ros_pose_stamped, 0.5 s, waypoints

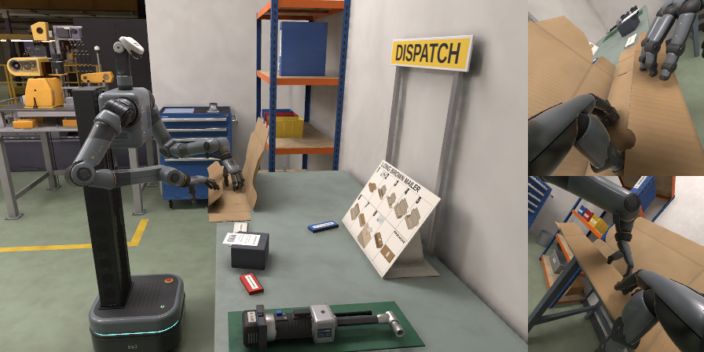R 384 -134 877, 33 24 -91, 71 57 41, 96, tips 17 -13 122, 29 103 124, 6 107 124, -18 111 120. L 515 -3 869, 1 1 -100, -58 81 0, 57, tips 15 -12 124, 27 -87 125, 6 -84 124, -16 -84 121. Base. Camera 498 -1813 1522, 10 94 -31, 100 -10 1
right_pose: {position: {x: 0.3841, y: -0.1340, z: 0.8768}, orientation: {x: 0.425, y: 0.881, z: 0.185, w: 0.100}}
right_gripper: {position: 0.0960}
right_thumb: {thumb_x: 0.0171, thumb_y: -0.0131, thumb_z: 0.1217}
right_index: {index_x: 0.0288, index_y: 0.1033, index_z: 0.1244}
right_middle: {middle_x: 0.0056, middle_y: 0.1071, middle_z: 0.1242}
right_ring: {ring_x: -0.0184, ring_y: 0.1109, ring_z: 0.1203}
left_pose: {position: {x: 0.5146, y: -0.0026, z: 0.8687}, orientation: {x: -0.305, y: 0.952, z: 0.002, w: 0.005}}
left_gripper: {position: 0.0575}
left_thumb: {thumb_x: 0.0152, thumb_y: -0.0117, thumb_z: 0.1235}
left_index: {index_x: 0.0272, index_y: -0.0869, index_z: 0.1247}
left_middle: {middle_x: 0.0056, middle_y: -0.0844, middle_z: 0.1242}
left_ring: {ring_x: -0.0159, ring_y: -0.0837, ring_z: 0.1209}
base: {forward: 0.0000, left: 0.0000, turn_left: 0.000}

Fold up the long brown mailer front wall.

right_pose: {position: {x: 0.3910, y: -0.1355, z: 0.8693}, orientation: {x: 0.431, y: 0.881, z: 0.173, w: 0.085}}
right_thumb: {thumb_x: 0.0172, thumb_y: -0.0132, thumb_z: 0.1222}
right_index: {index_x: 0.0291, index_y: 0.1052, index_z: 0.1236}
right_middle: {middle_x: 0.0056, middle_y: 0.1073, middle_z: 0.1251}
right_ring: {ring_x: -0.0183, ring_y: 0.1087, ring_z: 0.1207}
left_pose: {position: {x: 0.5130, y: -0.0015, z: 0.8482}, orientation: {x: -0.304, y: 0.953, z: 0.009, w: -0.003}}
left_gripper: {position: 0.0402}
left_thumb: {thumb_x: 0.0166, thumb_y: -0.0159, thumb_z: 0.1237}
left_index: {index_x: 0.0268, index_y: -0.0818, index_z: 0.1244}
left_middle: {middle_x: 0.0056, middle_y: -0.0812, middle_z: 0.1239}
left_ring: {ring_x: -0.0163, ring_y: -0.0837, ring_z: 0.1208}
